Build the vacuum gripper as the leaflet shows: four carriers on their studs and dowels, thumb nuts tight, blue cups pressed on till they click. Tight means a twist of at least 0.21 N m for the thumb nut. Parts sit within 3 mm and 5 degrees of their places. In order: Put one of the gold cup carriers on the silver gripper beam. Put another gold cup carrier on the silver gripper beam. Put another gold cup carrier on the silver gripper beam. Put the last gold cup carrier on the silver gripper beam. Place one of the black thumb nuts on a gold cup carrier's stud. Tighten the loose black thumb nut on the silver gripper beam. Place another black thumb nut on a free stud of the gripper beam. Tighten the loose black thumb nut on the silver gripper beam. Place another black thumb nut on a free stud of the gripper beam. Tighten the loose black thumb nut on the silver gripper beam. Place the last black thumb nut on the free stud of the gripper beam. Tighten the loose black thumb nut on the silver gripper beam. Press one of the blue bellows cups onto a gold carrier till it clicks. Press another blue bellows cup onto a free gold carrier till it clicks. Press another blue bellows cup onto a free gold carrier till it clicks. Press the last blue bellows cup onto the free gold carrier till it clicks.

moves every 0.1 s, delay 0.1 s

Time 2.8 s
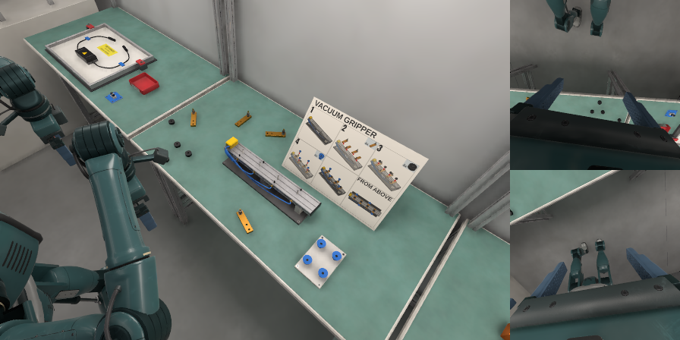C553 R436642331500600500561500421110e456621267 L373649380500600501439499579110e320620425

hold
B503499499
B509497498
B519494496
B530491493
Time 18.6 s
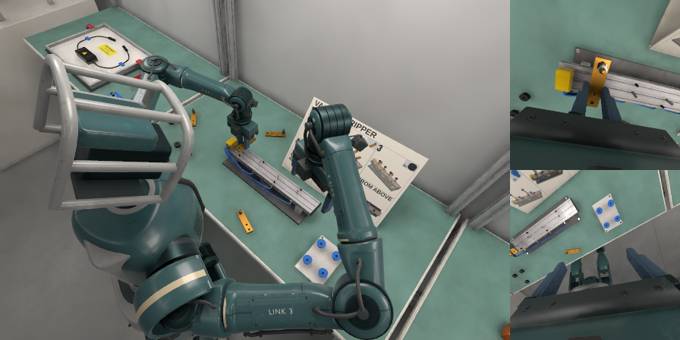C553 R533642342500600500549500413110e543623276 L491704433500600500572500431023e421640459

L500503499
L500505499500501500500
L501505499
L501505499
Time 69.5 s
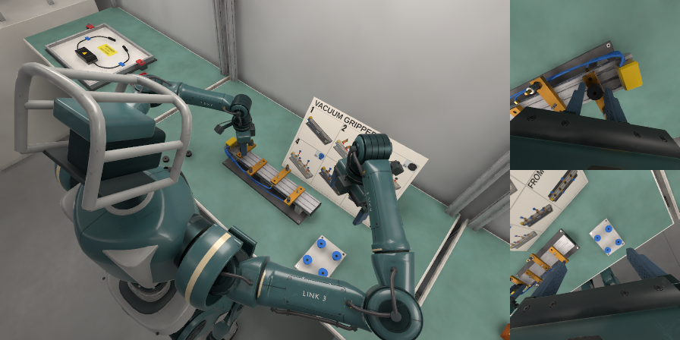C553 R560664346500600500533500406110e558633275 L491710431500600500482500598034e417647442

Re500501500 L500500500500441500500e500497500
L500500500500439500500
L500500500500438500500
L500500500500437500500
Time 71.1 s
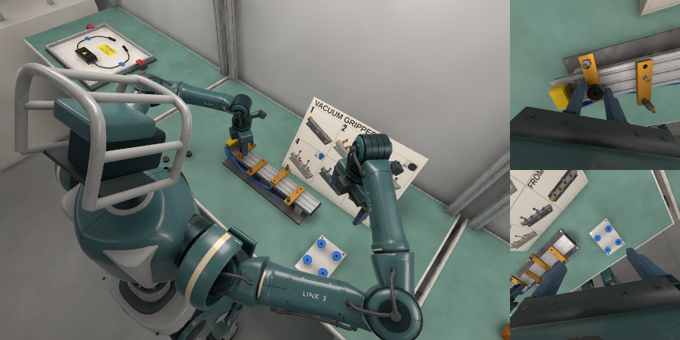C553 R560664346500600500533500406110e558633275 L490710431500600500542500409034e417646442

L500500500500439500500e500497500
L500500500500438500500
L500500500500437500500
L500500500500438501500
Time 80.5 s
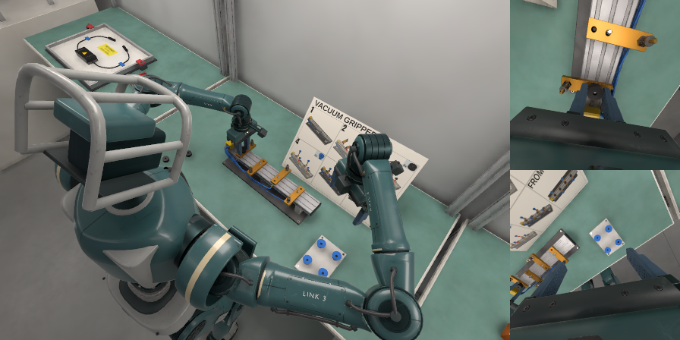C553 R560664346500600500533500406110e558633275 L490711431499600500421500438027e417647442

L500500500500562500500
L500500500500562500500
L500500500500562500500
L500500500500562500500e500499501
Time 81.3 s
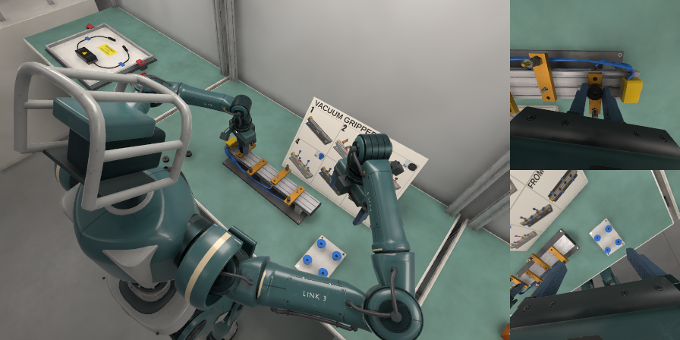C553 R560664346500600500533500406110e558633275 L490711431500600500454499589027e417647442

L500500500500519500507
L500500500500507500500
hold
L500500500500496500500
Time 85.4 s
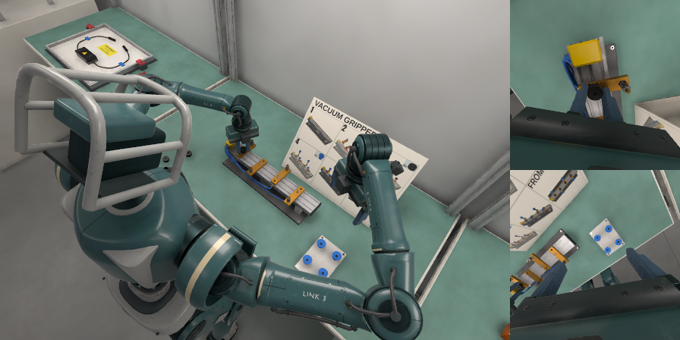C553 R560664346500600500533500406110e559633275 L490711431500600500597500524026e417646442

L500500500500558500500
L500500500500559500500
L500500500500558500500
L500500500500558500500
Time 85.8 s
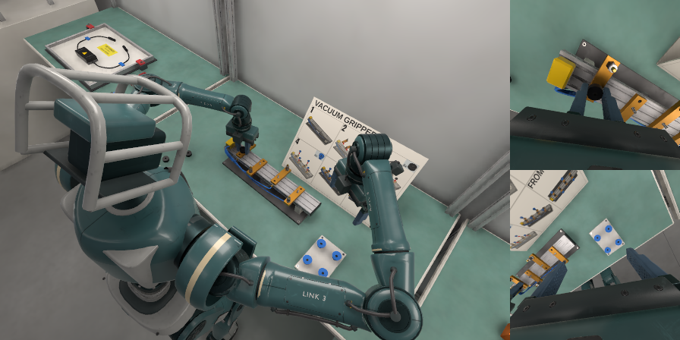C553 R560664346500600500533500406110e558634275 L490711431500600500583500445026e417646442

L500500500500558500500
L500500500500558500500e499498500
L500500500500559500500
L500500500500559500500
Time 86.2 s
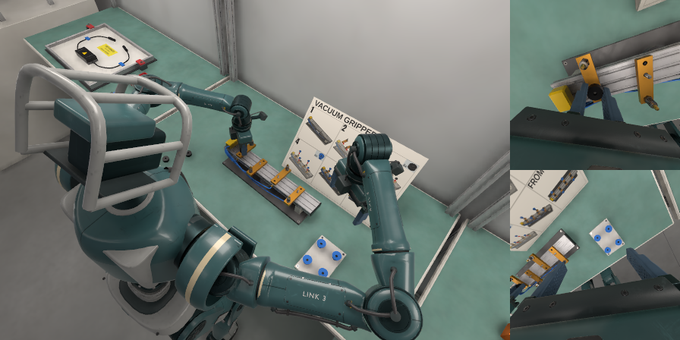C553 R560664346500600500533500406110e559634275 L490711431500600500515500401026e417647442

L500500500500558500500
L500500500500558500500
L500500500500558500500
L500500500500557500500
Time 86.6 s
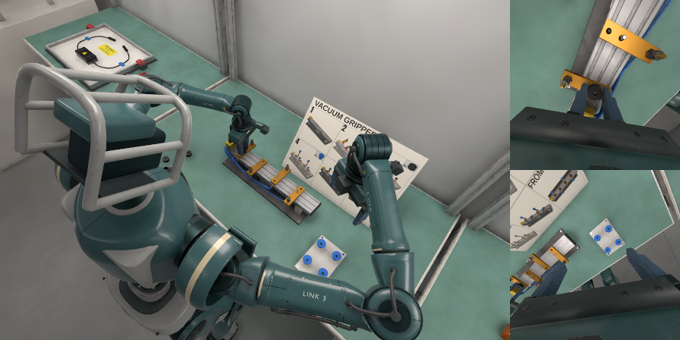C553 R560664346500600500533500406110e559633275 L490711431499600500437500422026e417647442

L500500500500548500500
L500500500500540500500e500497499
L500500500500536500500
L500500500500534500500
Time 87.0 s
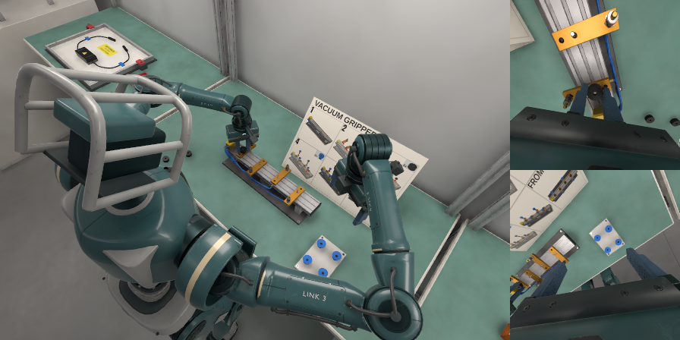C553 R560664346500600500533500406110e558634275 L490711431499600500402500482026e417647442

L500500500500528500500
L500500500500522500500
L500500500500520500500
L500500500500520500500
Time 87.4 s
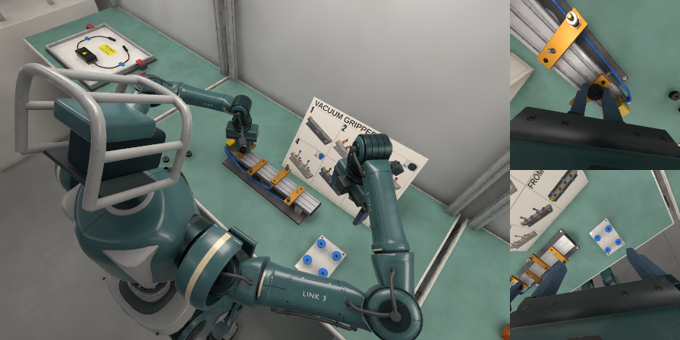C553 R560664346500600500533500406110e558634275 L490711431500600500403499523025e417647442

L500500500500520500500
L500500500500519500500
L500500500500515500500
L500500500500510500500
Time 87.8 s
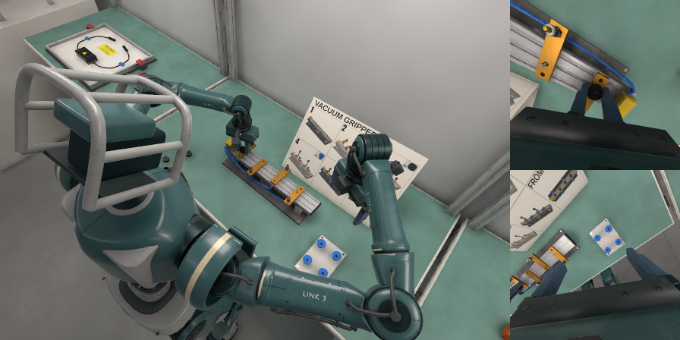C553 R560664346500600500533500406110e559634275 L490711431500600500412499548025e417647442

L500500500500508500500
L500500500500508500500
L500500500500498500500
hold
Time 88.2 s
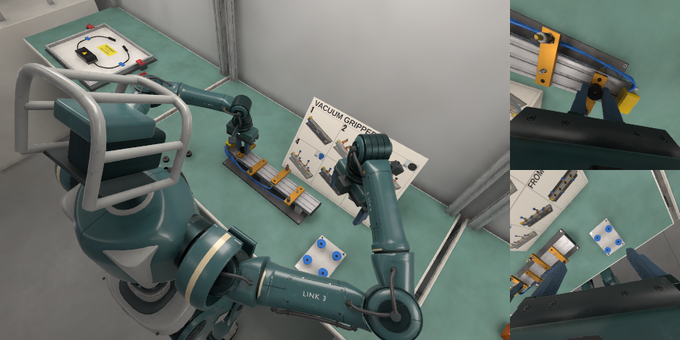C553 R560664346500600500533500406110e559634275 L491711431500600500419499558025e417647442

hold
hold
hold
L500500500500499500515
L500500500500499500511
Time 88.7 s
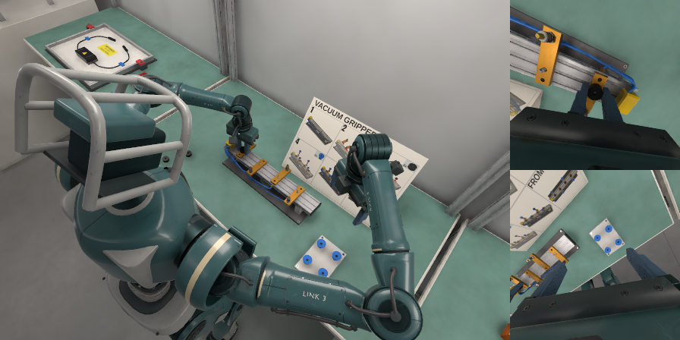C553 R560664346500600500533500406110e559634275 L491711431500600500417499555025e417647442

hold
hold
L499494500500499500500
L498482500500498500500
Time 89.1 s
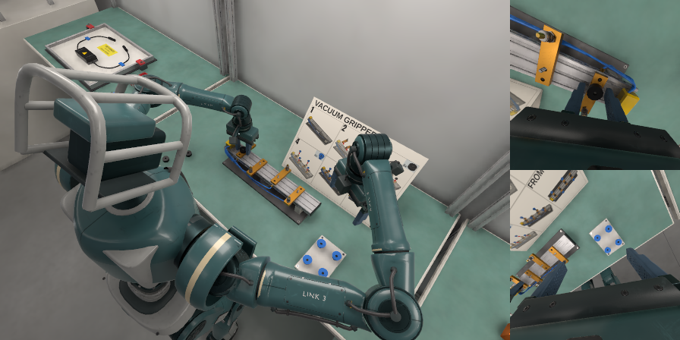C553 R560664346500600500533500406110e559634275 L490711431500600500416499555036e417647442

L490475503500489500500
L475478508500474500500
L462486512499462500510
L457495515499456499500
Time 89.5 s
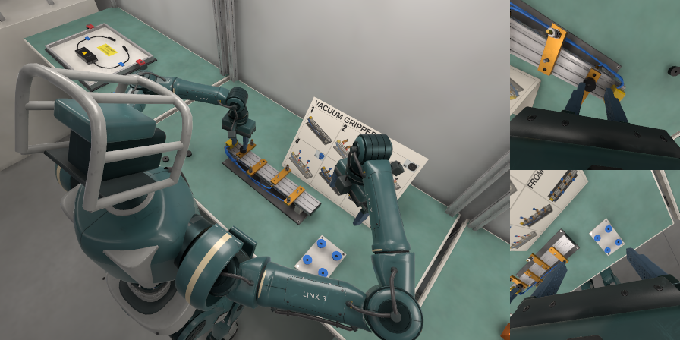C553 R560664346500600500533500406110e558634275 L486703433500600501408499539036e411643443

L456502515499454500500
L455505515500453501500
L455506515500453501500
L455506514500453500500e456501496
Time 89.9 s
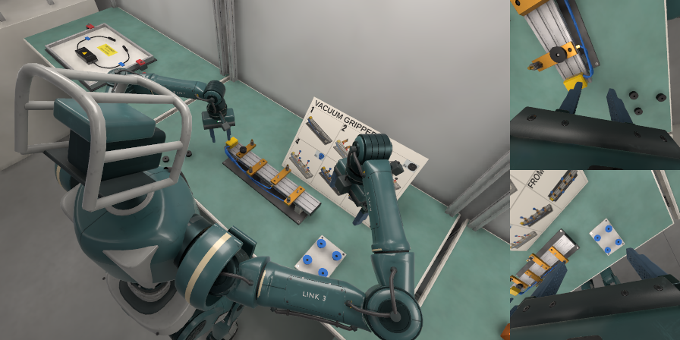C553 R560664346500600500533500406110e558634275 L467702439500600500403500475046e392643445

Re500500500 L455507514499453500500e456500493
L456507515499454500500
L456508515499453500500
L456506515500453501500
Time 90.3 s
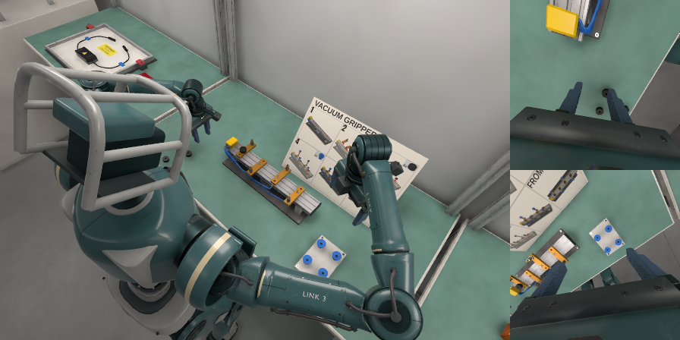C553 R560664346500600500533500406110e558634275 L449705445500600500440500420046e373644442

L455507514500454501500
L455508514500454501500
L458511514500456500500
L462516513500459500500
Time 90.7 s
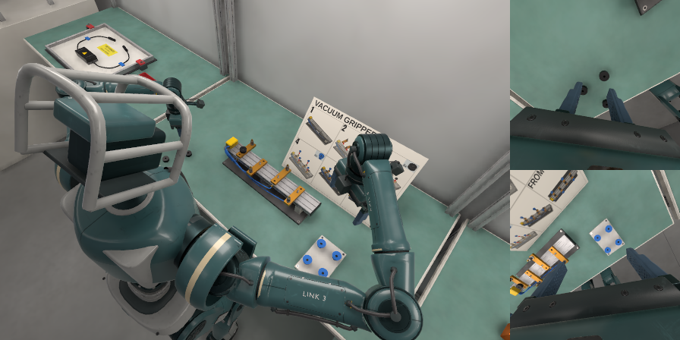C553 R560664346500600500533500406110e559634275 L430708451500600500503500400046e357646435

L471520510499469500500
L485523505500484500500
L496520501
hold
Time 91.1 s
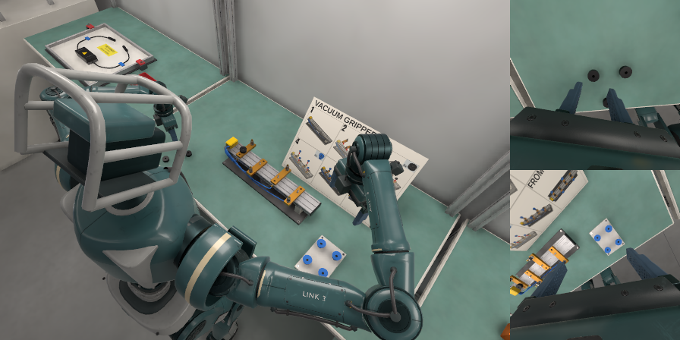C553 R560664346500600500533500406110e559634275 L418716455501600500546500411046e348648430

L501502500
hold
L500500500
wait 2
L501509503
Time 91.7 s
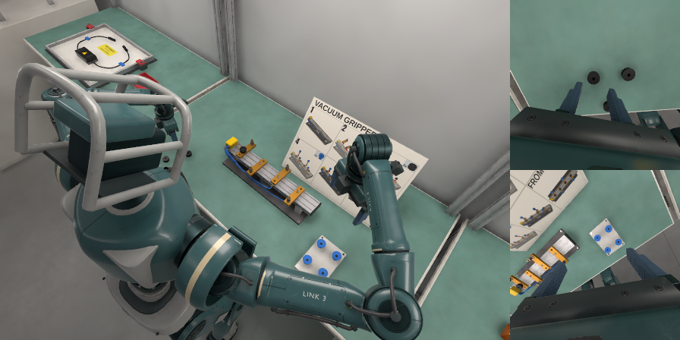C553 R560664346500600500533500406110e559634275 L418718455500600500546500411046e348649430

L502518505499500501500
L502522504e508502506
L501520503e505500504
L500517502
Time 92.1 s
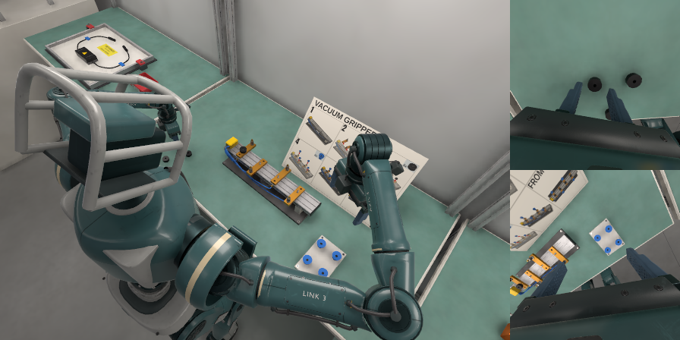C553 R560664347500600500533500406110e559633275 L419725456499600499546499411046e351650431

L500515501
L500510500
L500504500
hold
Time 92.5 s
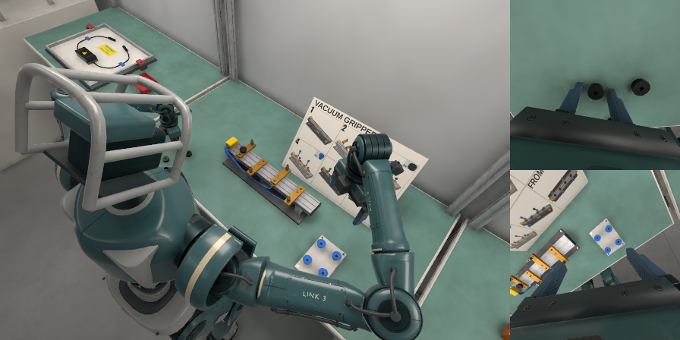C553 R560664346500600500533500406110e559634275 L419730456500600499546500411046e352651432

L500500500500500500460
L500500500500500500460
L500500500500500500460
hold
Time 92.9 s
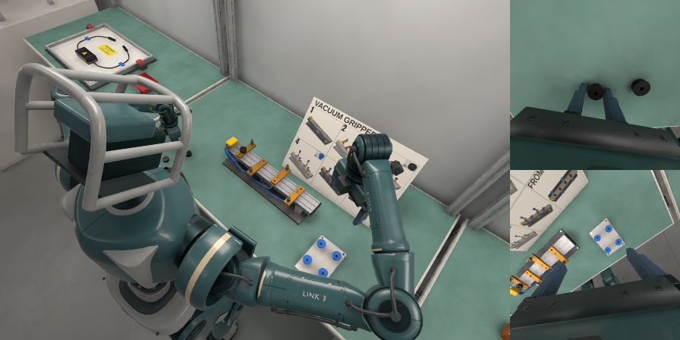C553 R560664346500600500533500406110e559634275 L419731456500600499546500411028e352651432

hold
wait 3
L502486499
L506473497501498499500
L518465491501491499500
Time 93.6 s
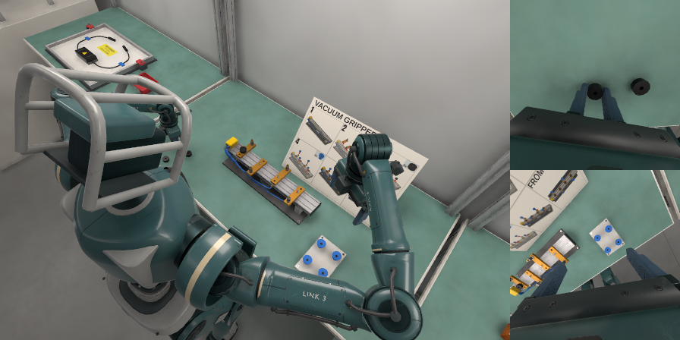C553 R560664347500600500533500406110e559634275 L419729456500600499546500411027e352650432

L531465485500484500500
L544467480499479501500
L551473476499477500500
L555478474500475500500e548490520
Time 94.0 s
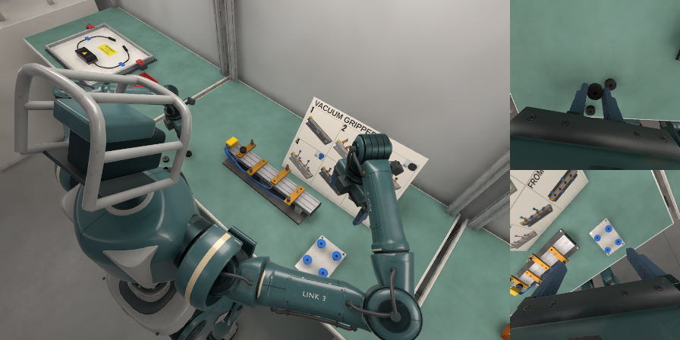C553 R560664346500600500533500406110e559634275 L430715451500600500562500422027e357648436

L556481474500475500500
L557484473499475500500
L557486473499474500500
L557487473500474500500
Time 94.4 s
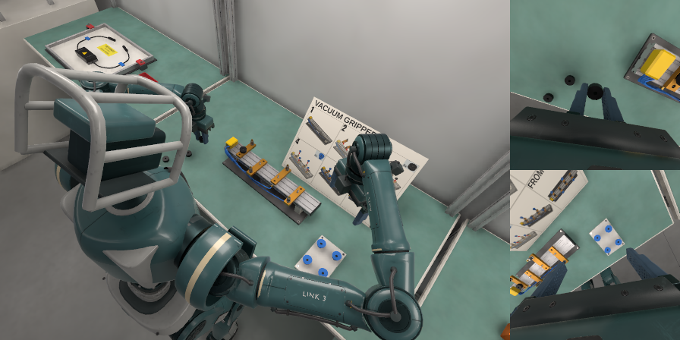C553 R560664346500600500533500406110e559634275 L453706440500600500586500448027e379644444

L557487473500475499500
L556488473500475499500e558491496
L557489474500475499500
L557489474500475500500
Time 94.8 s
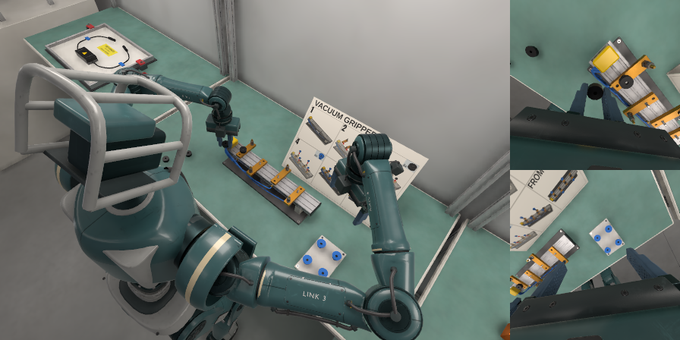C553 R560664346500600500533500406110e559634275 L477701429500600500598500483027e404642445

L556491473500475500500
L551496476500478499500
L542504480500482499500
L524514489500489499500
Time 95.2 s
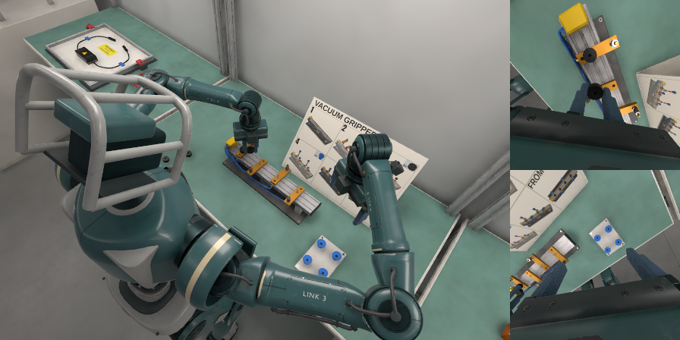C553 R560664346500600500533500406110e559634275 L502698418500600500598500520027e432640436

L508521497
L500516501
L499506501500500500500
hold
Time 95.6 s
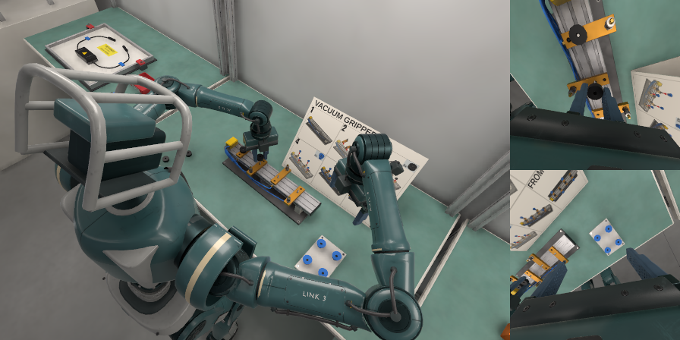C553 R560664347500600500533500406110e559634275 L506704416500600500596500526027e434643435

L500500500
hold
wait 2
L500501500
L500503500
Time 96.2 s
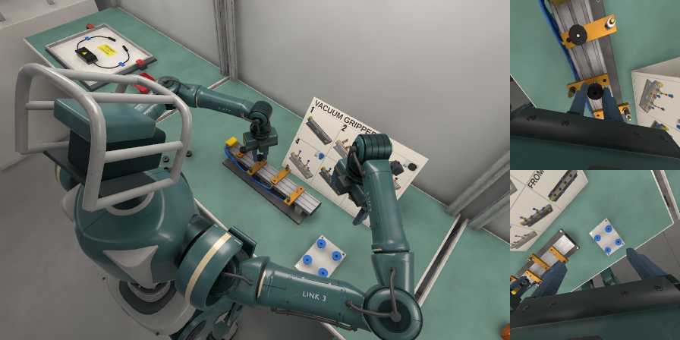C553 R560664346500600500533500406110e559634275 L506704416500600500596500526027e434643435

L500505500
L501506500
L501506500
L500506500
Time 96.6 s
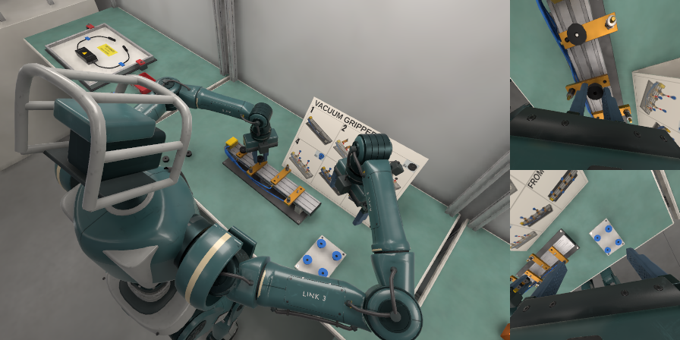C553 R560664346500600500533500406110e559634275 L507706416500600500596500526027e434644435

L500505500
L500506500
L500506500
L500506501
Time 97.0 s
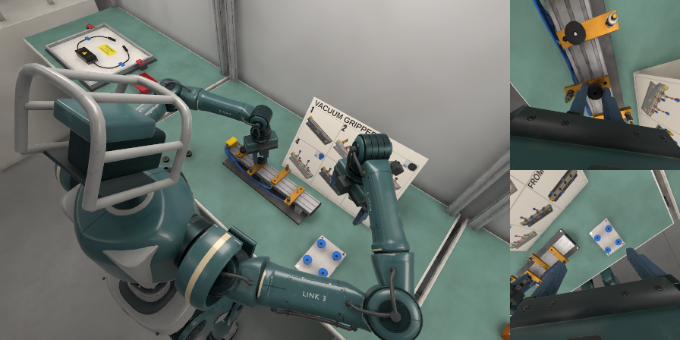C553 R560664346500600500533500406110e559634275 L507708416500600500596500526027e434645435

L500504501
hold
L500501501
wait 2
L500501501500524500500
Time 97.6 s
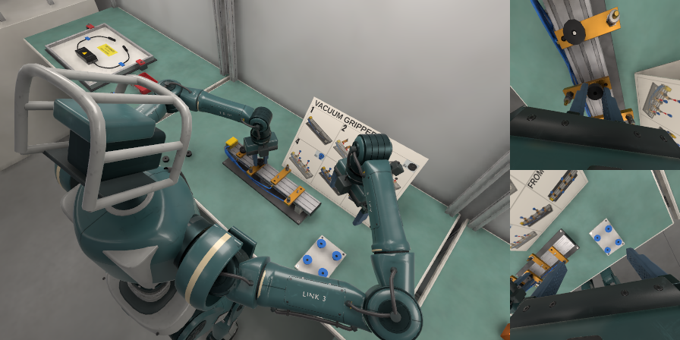C553 R560664346500600500533500406110e559634275 L507710415500600500596500526027e434646435

L500501501501548500500
L500501501501559500500
L500501501501560500500
L501501501500560500500
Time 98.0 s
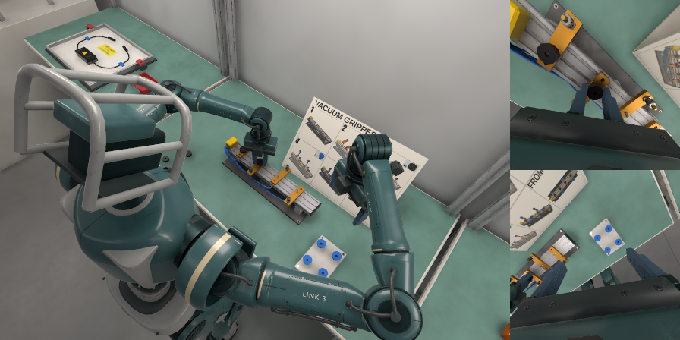C553 R560664346500600500533500406110e559634275 L506710415500600500593500464027e434646435

L501501501500561500500
L501501501500561499500
L501501501500560499500
L501501500501560499500
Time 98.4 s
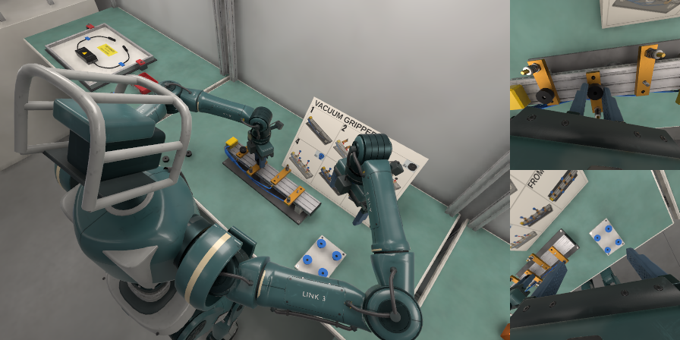C553 R560664346500600500533500406110e559634275 L506710416500600500533500406027e434647435

L501501500501561499500e500496499
L501501500500561500500
L501501500500560500500
L501501499501560500500
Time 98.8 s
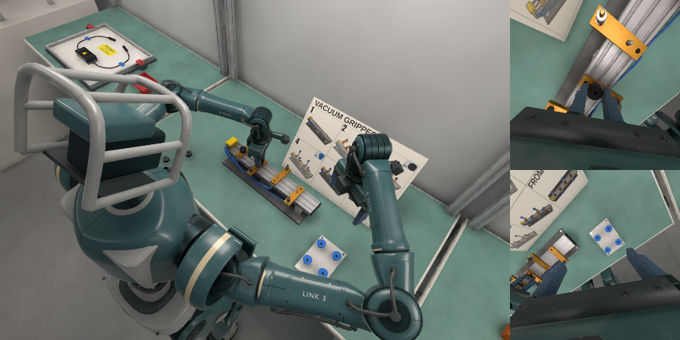C553 R560664346500600500533500406110e559633275 L506710416500600500450500414026e434646435

L501501499500560500500
L501501499500560500500
L501501499500561499500
L500501499500561500500
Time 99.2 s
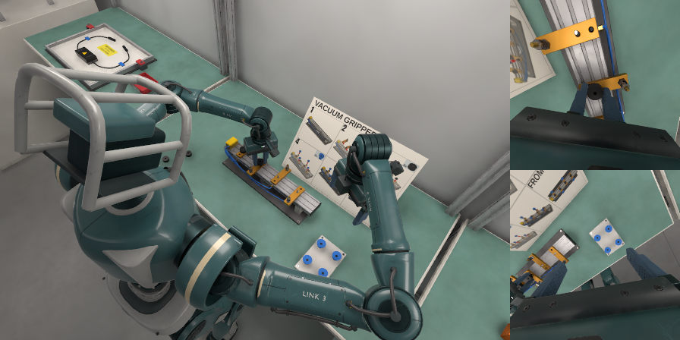C553 R560664346500600500533500406110e559633275 L507710416500600500402500482026e434647435

L500501499500560500500
L500501499500560500500
L500501499500560500500
L500501499500561500500
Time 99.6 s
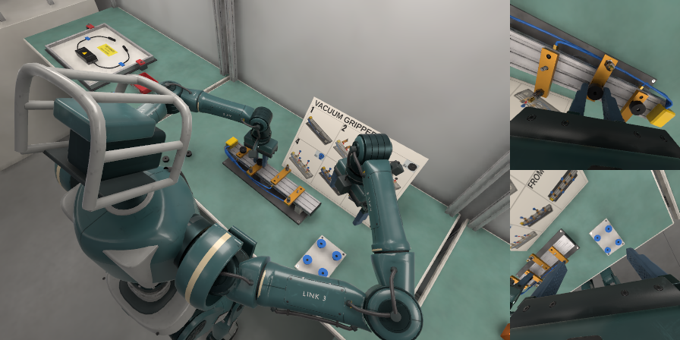C553 R560664346500600500533500406110e559633275 L507710416500600500430500571026e434648435

L499501499500558500500
L499501499500548500500
L499501499500535500514
L499501500500519500508
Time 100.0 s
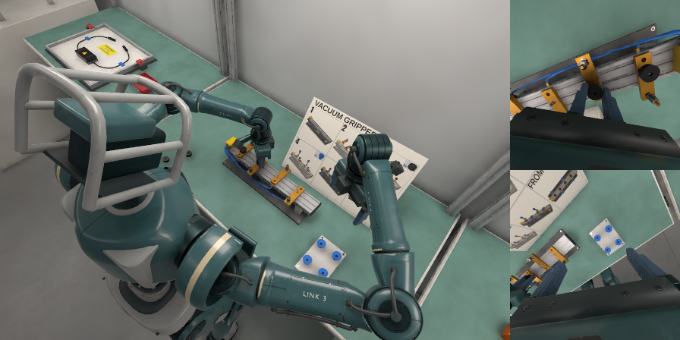C553 R560664346500600500533500406110e559633275 L507710416500600500491500600028e434648435

hold
hold
L500500500500496500500
L500500500500475500500
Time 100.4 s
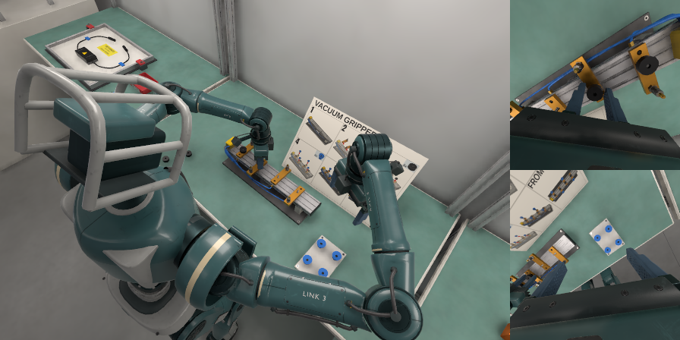C553 R560664346500600500533500406110e558633275 L506710416500600500497500600034e434648435

L500499500500453500500
L500499500500441500500e501497500
L501499500500439500500
L501499500499438500500
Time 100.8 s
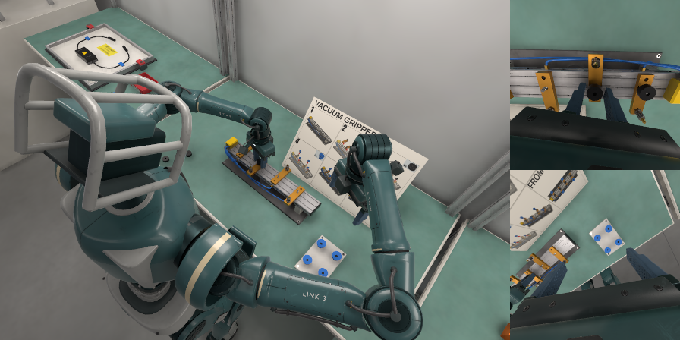C553 R560664346500600500533500406110e559634275 L506710416500600500436500577034e434648435

L500500500499437500500
L499500500500437500500
L500500500500438500500
L500500500500438500500
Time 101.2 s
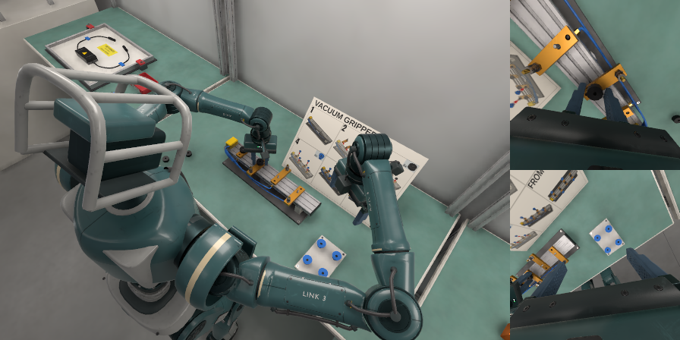C553 R560664346500600500533500406110e559634275 L507710416500600500400500498034e434647435

L500500500499438500500
L500500500499439500500
L500500500500438500500
L500500500500438500500e500496499
